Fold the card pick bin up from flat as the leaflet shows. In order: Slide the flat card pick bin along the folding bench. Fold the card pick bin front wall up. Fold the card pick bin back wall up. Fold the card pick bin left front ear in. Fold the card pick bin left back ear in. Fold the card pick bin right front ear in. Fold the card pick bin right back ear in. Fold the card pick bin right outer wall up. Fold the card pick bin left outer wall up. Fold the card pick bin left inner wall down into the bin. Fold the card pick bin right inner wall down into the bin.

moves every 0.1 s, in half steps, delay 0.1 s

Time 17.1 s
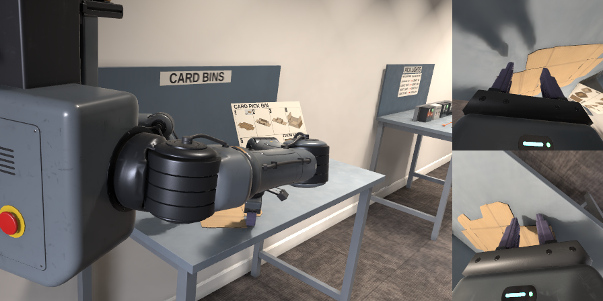C517 R532649554506590543498543410036e546566453 L478638551519589542489460591056e391570520

R489494489494496501500 L500504500497500508500e520478500
R509488489 L502502500497500506500e518482498
R511490493 L502502498
L500502500500500502500
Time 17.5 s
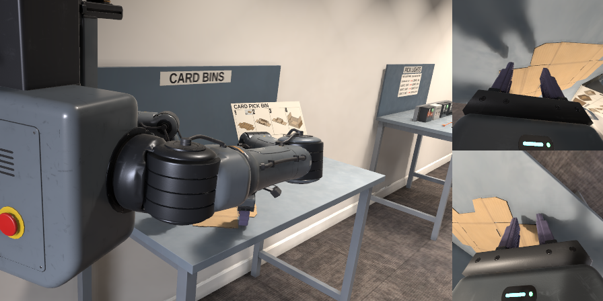C517 R528648551503592538501538407036e544564454 L479638551515590540491461592056e395567520

R498502500
hold
hold
hold
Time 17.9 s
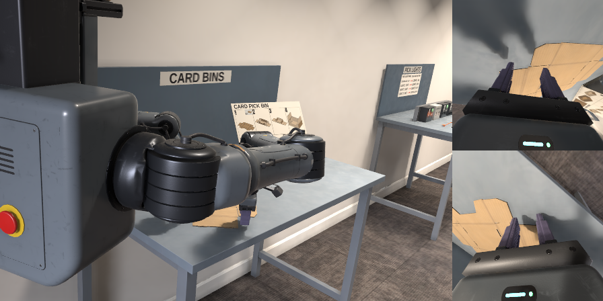C517 R528648551503592538501538407036e545564454 L478639551514590540491461592056e395566519

hold
R500502500 L500502500
Re496490502 Le498494500
Re494486505 Le498488500
Re494486503 Le500484500
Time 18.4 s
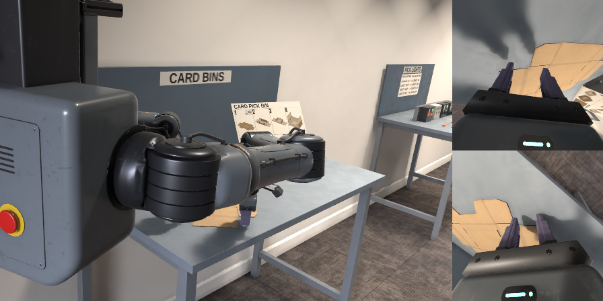C517 R528648551503593538501538407036e545563454 L479639551514591540491461592056e395566519

Re494488503 Le500486498
Re492484503 Le500484498
R500502500e492484503 L500502500e500482496
Re490482503 Le500482496
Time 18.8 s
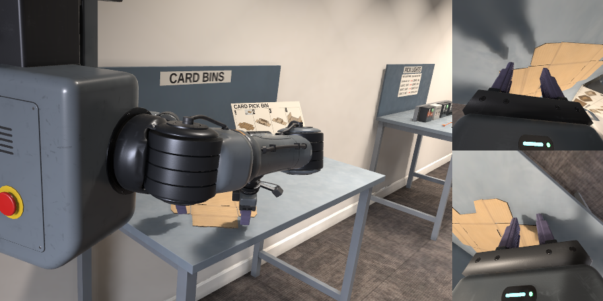C517 R528648551503593538501538407036e543560455 L479639551514590540491461592056e395562519

Re490482505 Le500480496
Re490482505 Le500480496
Re488482503 Le502480496
Re488482503 Le502480496
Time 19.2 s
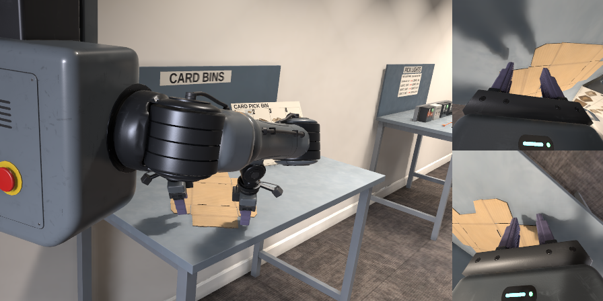C517 R528648551503593538501538407036e541556456 L478639551514591540491461592056e396558518

Re490486503 L500500500e502482496
Re490488503 Le502484496
R500498500e492490503 Le500488498
Re494492503 Le500490498
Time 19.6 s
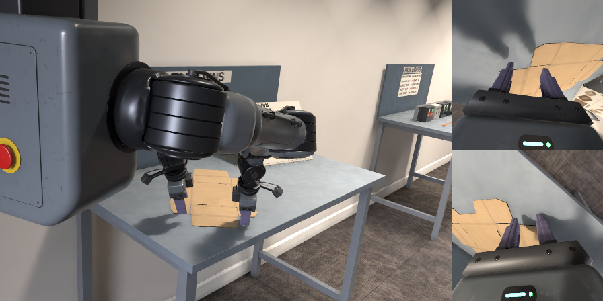C517 R528648551503593538501538407036e539552456 L479639551514590540491461592056e397554517

R500498500 L500498498
hold
hold
hold
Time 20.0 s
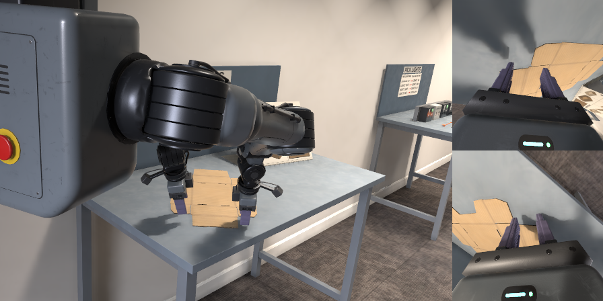C517 R528648551503592538501538407036e538551457 L478639551514590540491461592056e397553516

hold
hold
R500502502500498500500 L505506506497498510500
R501502506500496498500 L507514509494494523500
R505502508500496498500 L513514507495492527500
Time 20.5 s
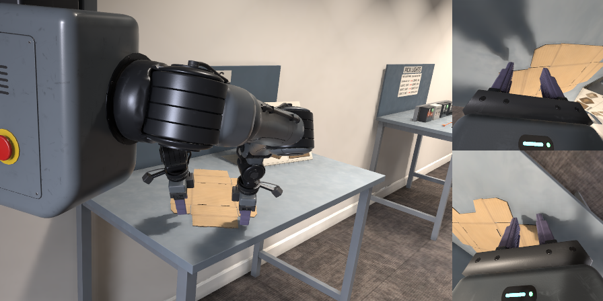C517 R528648552503592538502538407036e538551457 L479640552509592539493462592056e400553516

R503504508500496500500 L511514505495494525500
R498506504498496500500 L504520502498496516500
R498506504 L500526500
R497504506500496500500 L500522500
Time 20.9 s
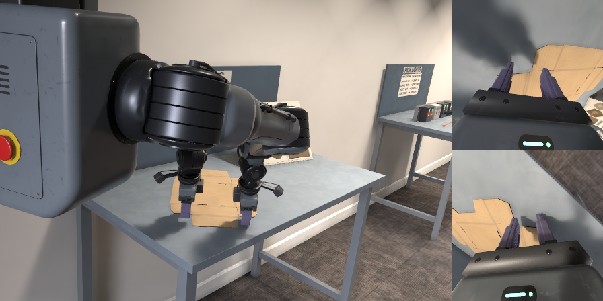C517 R529649553502593537505537407036e535552458 L481644552494593536494463593056e417554508

R497504506 L504514502
R494502505500498500500 L512506501
R490500501 L514502501
R484500500 L516502500
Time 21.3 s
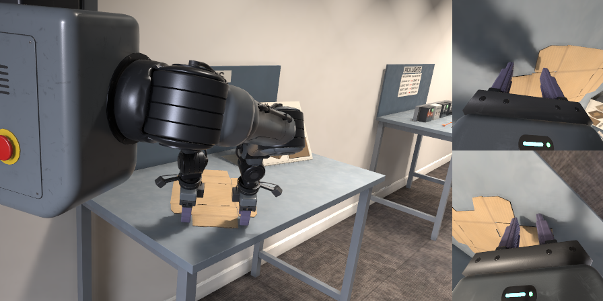C517 R527649554502593537507537407036e533552459 L482647553494593536494463593056e420555505

R485498496 L514500499500500498500
R486498483500502500500 L507500489500502498500
R481496470498504500500 L501500476500504498500
R477498450496506502500 L492498459498506498500
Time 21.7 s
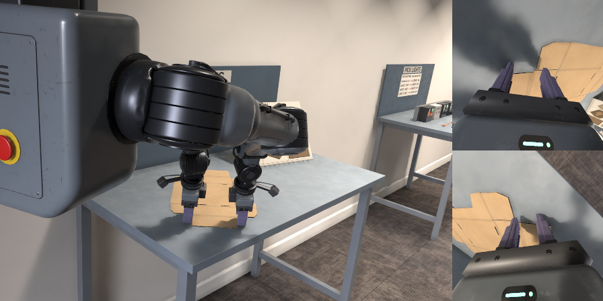C517 R525649552503593537506537407036e535552458 L483647551493593536496464593056e422556504

R471498435494508503500 L486498445496508496500
R465502413492512503500 L483498431496510496500e450500525
R459502402492514503500 L477500420496514496500e452502521
R458504394490514505500 L477502414494514497500e454506519
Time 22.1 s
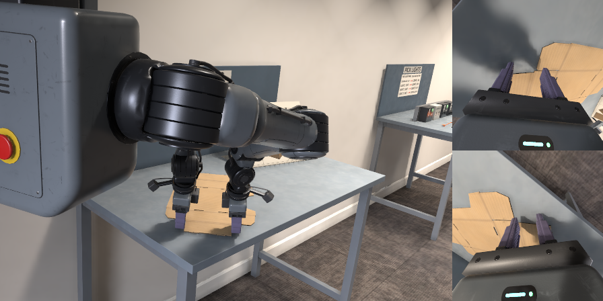C517 R521649536506594533499533406036e544551452 L478646539496594534503466594056e413556509

R458504394490516505500 L477502412494514497500e461508514
R461502398490516505500 L479502412494514497500e473496513
R461502402492514505500 L481500412494514499500e487478511
R461502400492514505500 L481500414494514499500e499470510
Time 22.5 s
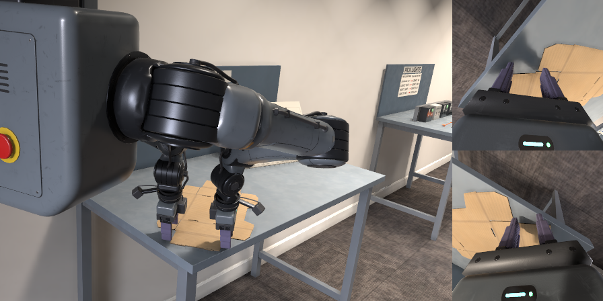C517 R514650513509596526488527404036e552552443 L472647520499595531514469594056e405556513

R461500400490516505500 L483500415492512499500e507466507
R465500413490514505500 L486500427492510499500e511468505
R468498431494512505500 L490498441494510497500e510472503
R474500448496510504500 L493498454496508496500e504486502
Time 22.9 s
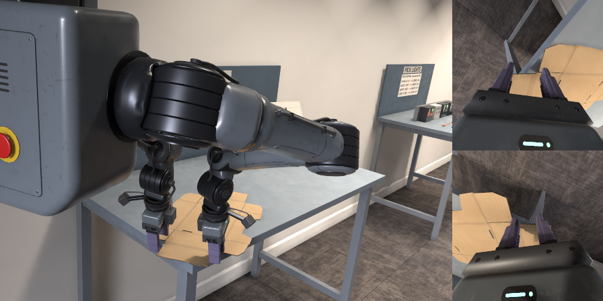C517 R508650493510598520479521405036e555554438 L467648504501596527523474594056e406549514

R478500464496506504500 L496498466
R484498484 L502498480
L505498491498500496500
R492498501
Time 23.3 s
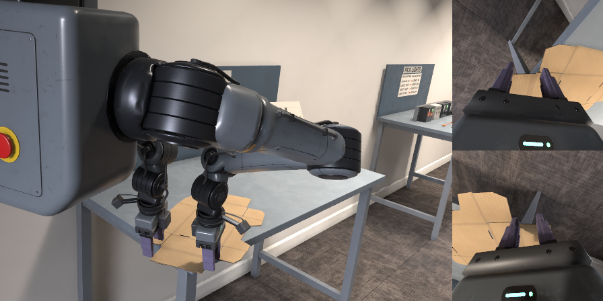C517 R505650486510598517476519405036e556555436 L465647499502597526526475593056e407548514

R492500503500502504500
R494498503 L506498497
R504496502498506504500 L499496506498502496500
R518490500496510504500 L492490517494504497500
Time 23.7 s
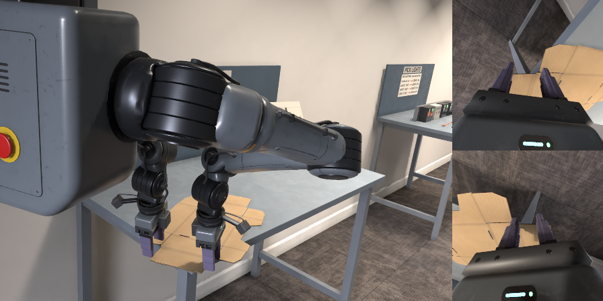C517 R505650486510598517475519405036e556555436 L465647499502597525527475593056e406548514

R533478505495522511500 L497478526488504497500
R541468510494536521500 L515468529483502494500
R546476515493550529500 L536476534483502488500
R545492521493556531500e526492459 L545492542482502484500
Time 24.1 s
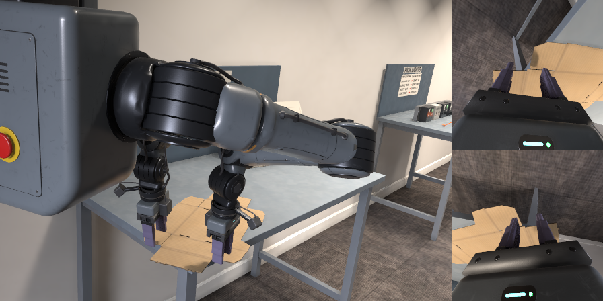C517 R513645487502599512453511412036e560552431 L467642505507599516529483594056e399544518

R539500526495558531500e518498464 L545500547484502482500
R538498532495560531500e514504466 L546500549484502480500
R536500532493560533500e509508475 L546502549484502480500
R532502533489558533500 L547502547484502480500
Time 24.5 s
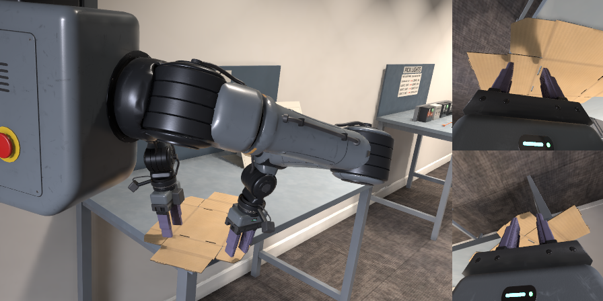C517 R521645493483598511419492442036e565552423 L477642515520598503528492596056e394545519

R528502533487556534500 L547498547484502480500
R524504538484554534500 L545502545484502482500e510512495
R520508540480554534500 L540514538486500483500e517516492
R519508542480554534500 L533524531490500485500
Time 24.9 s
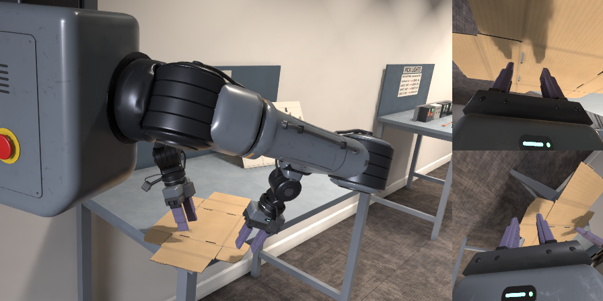C517 R527646500462592512408465483036e564555422 L487643525534594490529499596056e394549518

R517506544478552535500 L518526518495500490500
R515506543479548532500 L507520505
R509502527488530519500 L502510500
R503502508
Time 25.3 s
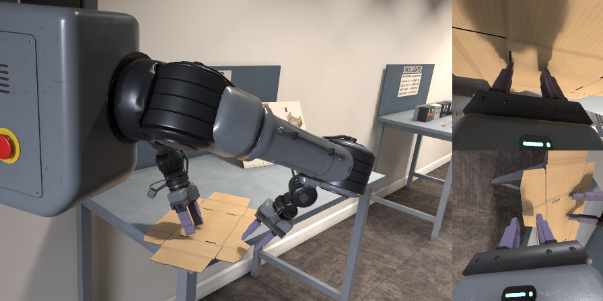C517 R530647509446582516421443523036e559560429 L491648529539591487529501596056e398553516

hold
L498500500
hold
hold
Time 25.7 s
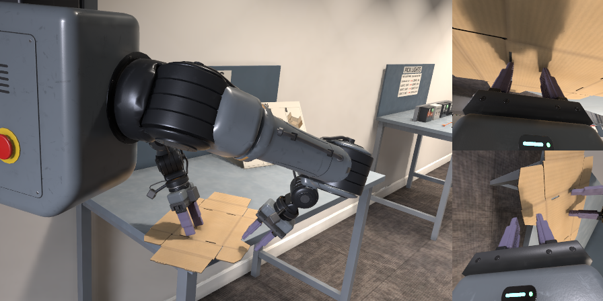C517 R530648509445582516422443524036e558560429 L490648528539591487529501596056e398553516

R496518502 L502506502
R490534505500502500500 L504512502
R481532506 L502512500
R477518507 L502514500
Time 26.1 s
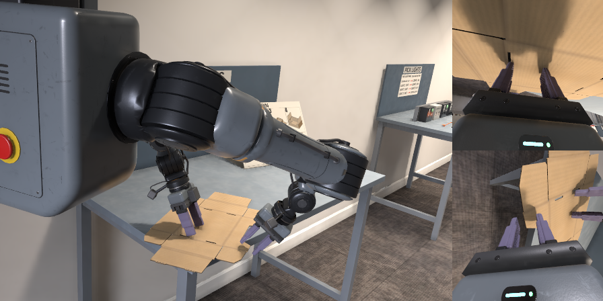C517 R528652509445582516422443525036e557562431 L491648529539591487529501596056e398553516

R477508507
R480500504
R486484503
R488468503
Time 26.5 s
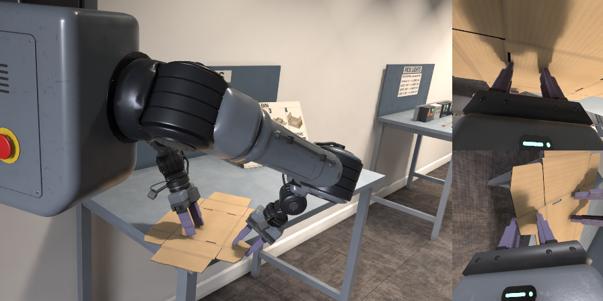C517 R524654511446582516422443525037e555564432 L491648529539591487529501596056e399554516

R482456504
R475450507
R465448512e506478503
R457450515e503480510
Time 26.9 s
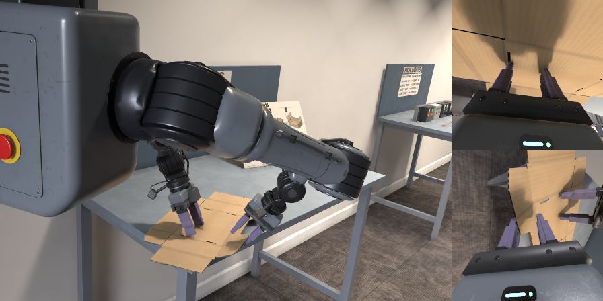C517 R522644512446583516421444525038e557562430 L491648529539591487529501596056e399553516

R452460517
R449470515 L500514498
R449480515
R447490516
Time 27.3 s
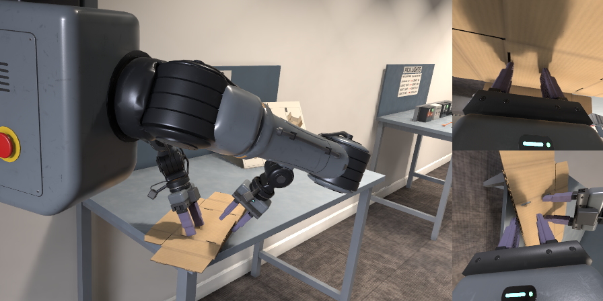C517 R512637515446583516421444525037e557559432 L491648529539591487529501596056e399553516

R447500516
R449508515
R457516513
R465520510
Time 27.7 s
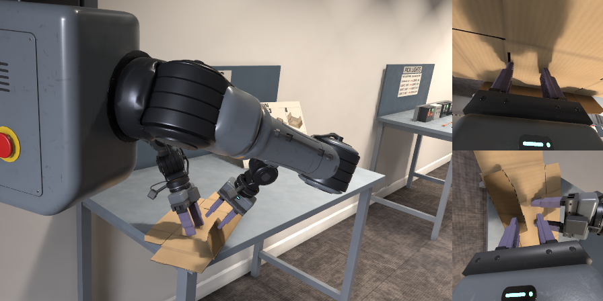C517 R502638518446583516421444525037e554561436 L491648529539591487529501596056e399553516

R475516507
R486510503500500500500
R504494500497500488500
R523484493491498477477
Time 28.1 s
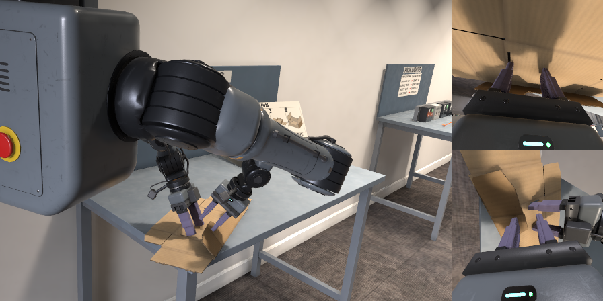C517 R499640519447584516420445526036e551563438 L491648529539591487529501596056e399553516

R547488485491500471500
R562502479491500471464
R562514477491500469500 L500514498
R550518483491500471500e498478516
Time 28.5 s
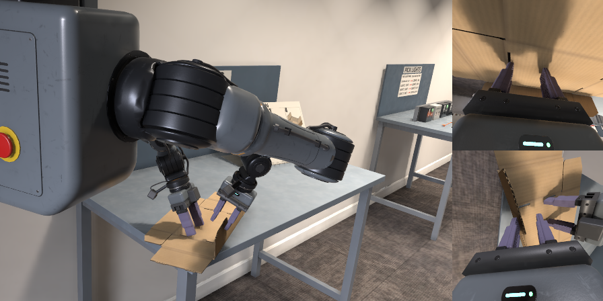C517 R510639515467594509411465528035e552557440 L491648529539591487529501596056e399553516

R527510491494500483500
R512502497
hold
hold
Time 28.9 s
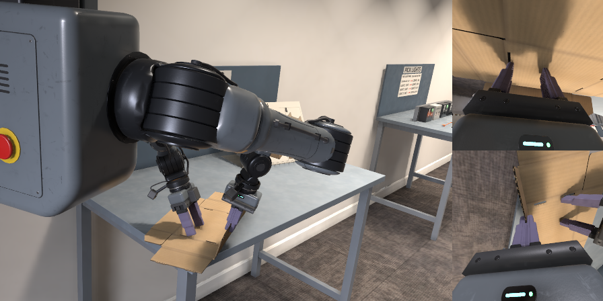C517 R516641514477597506407476529002e552554442 L491648529539591487529501596056e399554516

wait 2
L502498498
R498498500500498500500 L502482500500502500484
R502500502500494498500 L502482500500502500500
R508500503498486496500 L496492502
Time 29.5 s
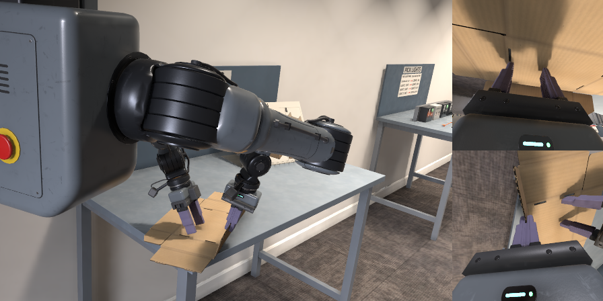C517 R515641514477597506407476528002e552554442 L491646529539591487530501595056e398553516

R510500503497476492500 L494498501500502500500
R508500503497470490500e483476528 L494498501
R507500505499466490500e481468530 L494500499
R509498507499466488500e481464530 L494500499500502500500
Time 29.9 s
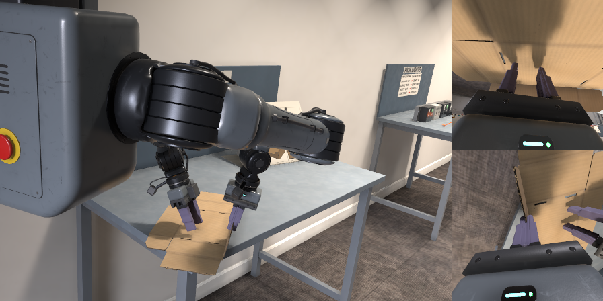C517 R518640515482598501402482510002e549551446 L490646529539591486531501595040e397552517

R507500507499466488500e479466530 L494502499
R505500508501466490500e480476524 L492502499
R501498508501466490500 L494498499
R501500510501466488500 L494500499500502500500
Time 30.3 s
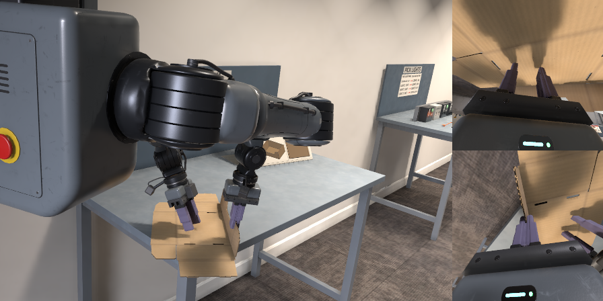C517 R519640517490599497402490484002e545545452 L489645529538591486532501595040e396552517

R497500510503466490500 L492502497
R497500512503468490500 L492500499
R495500513503468490500 L494500499500502500500
R493498513505466489500 L494500501
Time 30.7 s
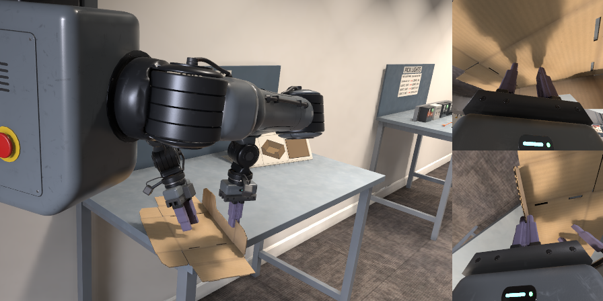C517 R519640520498600498409498459002e541542456 L487646528538591486533501594040e395551517

R491500511505466491500 L494502501
R489502511505466491500 L494502499500502500500
R487500513507466491500 L494500499
R485500514507466491500 L494500499
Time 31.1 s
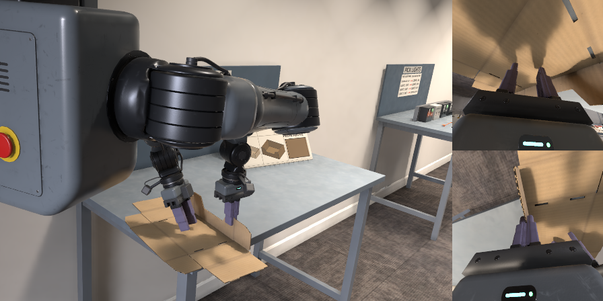C517 R517640523505600502423505437002e539541458 L486646528538591485534501594040e394551518

R483500512507466491500 L494500499
R481502512507466493500 L494500499500502500500
R481502512509468493500 L494500499
R481502514509468493500 L494500499500502500500
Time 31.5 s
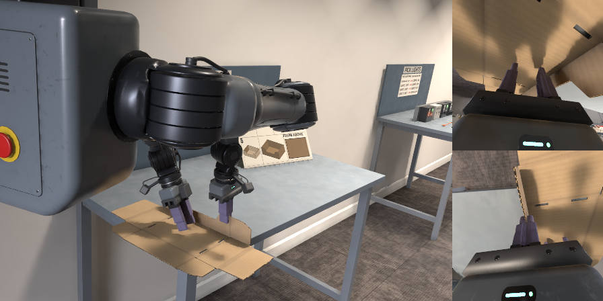C517 R513640526509599510442513420002e537539460 L485646528538591485535501594040e392551518

R483502510508472495500 L492502499
R485502508506476497500 L492502501
R488500505506482497500 L494502499500502500500
R492500505504488498500 L494502497
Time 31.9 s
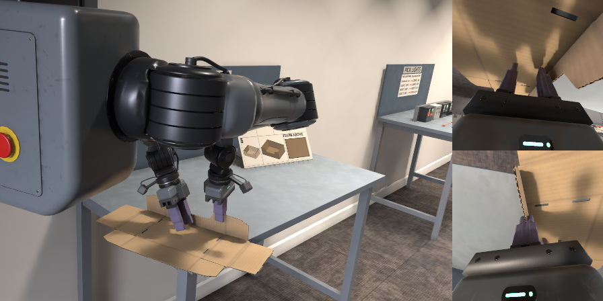C517 R509640529509598517460519410002e537538460 L483646528538591485536501593040e391551518

R496500502502494498500 L496510498
R498500500502498500528 L498520500
L500520500
L500514500
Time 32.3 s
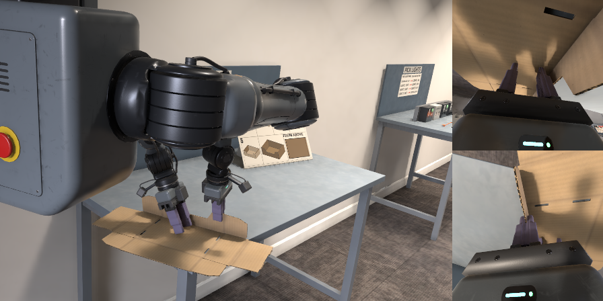C517 R508640529509598519464521409002e538538460 L482648528538591484536501593040e391552518

L500514500
hold
hold
hold
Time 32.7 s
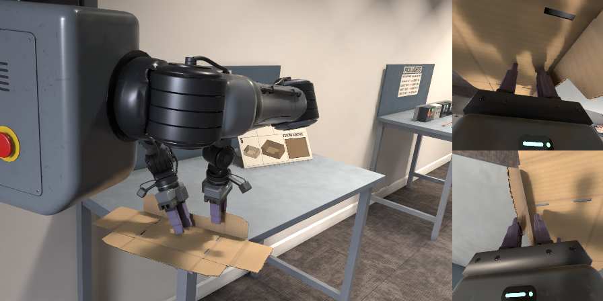C517 R508640529509598519464521409030e538538459 L482648528538591484536501593040e391552518

hold
hold
R504488504500500500520
R504474504500502500506
R496460480506502497500
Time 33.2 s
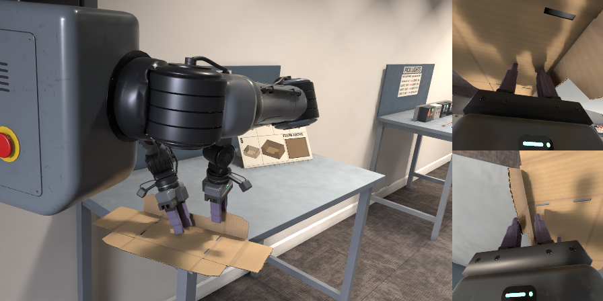C517 R508638530509598519464521409030e538538460 L482648528538591484536501593040e391552518

R485456451513500495500
R474474430515500492500
R463500421513500493500e524496481
R461510418513500495500e517502486
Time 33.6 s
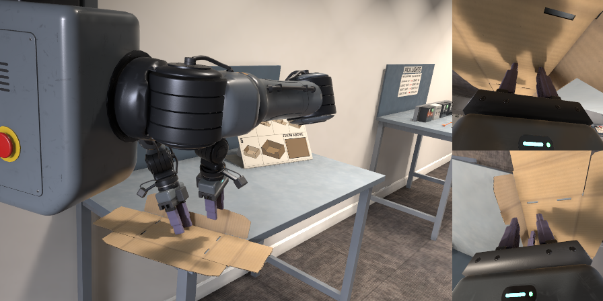C517 R504631519513595528464531412036e545534455 L482648528538591484537501593040e391552518

R465508417515500494500e511506491
R461510420513500495500
R452512427513500495500
R445522435515500492500
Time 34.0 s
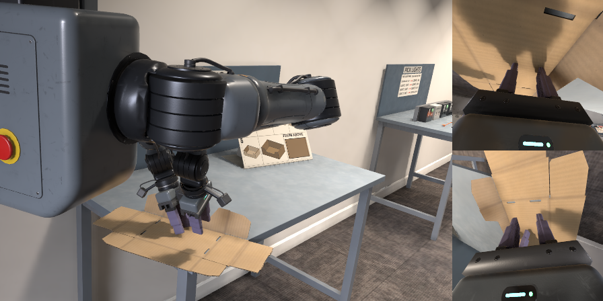C517 R495633501517591539466542416036e546535453 L482648528538591484537501593040e391553518

R438528444515500494500e425524550
R430532449513500495500e387504570
R433534455513500493500e353496576
R446552466512500495500e369516554
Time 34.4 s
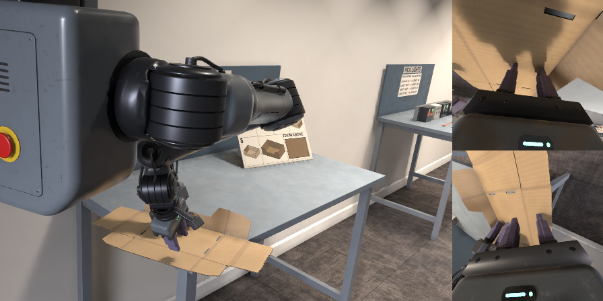C517 R481639489521585549468553422036e530539464 L482648528538591484537501593040e391552518

R468566479506502497500e418544521
R492556501502502498500
R506534519e515524490
R513516525e527508489
